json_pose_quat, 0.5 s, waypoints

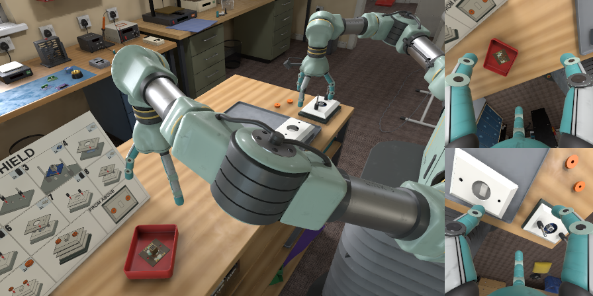R 473 -314 132, 0 0 -100, -13 -99 0, 123, tips 0 -70 147, 60 34 148, -60 35 147. L 579 328 220, 0 0 -100, 0 -100 0, 142, tips 0 82 147, 71 -41 147, -71 -41 147. Base. Camera 208 635 655, 45 -64 -62, -84 -54 -5
{"right": {"position": [0.473, -0.314, 0.132], "rotation": [0.002, 0.998, -0.064, -0.001], "gripper": 0.123, "thumb": [0.000, -0.070, 0.147], "index": [0.060, 0.034, 0.148], "middle": [-0.060, 0.035, 0.147]}, "left": {"position": [0.579, 0.328, 0.220], "rotation": [0.001, -1.000, 0.000, 0.001], "gripper": 0.142, "thumb": [0.000, 0.082, 0.147], "index": [0.071, -0.041, 0.147], "middle": [-0.071, -0.041, 0.147]}, "base": [0.000, 0.000, 0.000]}

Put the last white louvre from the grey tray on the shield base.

{"right": {"position": [0.490, -0.198, 0.072], "rotation": [0.001, 0.998, -0.069, -0.001], "gripper": 0.142, "thumb": [0.000, -0.080, 0.147], "index": [0.069, 0.041, 0.146], "middle": [-0.069, 0.040, 0.147]}, "left": {"position": [0.579, 0.329, 0.220], "rotation": [0.000, -1.000, 0.000, 0.001]}}
